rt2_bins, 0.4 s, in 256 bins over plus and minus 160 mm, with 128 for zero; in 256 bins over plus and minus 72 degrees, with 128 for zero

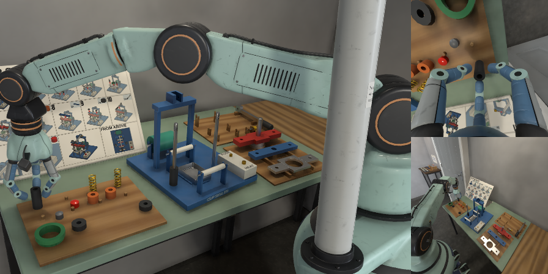R 485 486 57, 0 0 -100, 77 64 0, 35, tips 0 -25 147, 22 13 147, -22 13 147. Base. Camera -325 650 571, 71 -57 -43, -60 -80 7

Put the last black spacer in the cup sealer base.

0 128 128 128 128 128 128 216 128 134 128 124 125 128 132 126 128 128 128 128
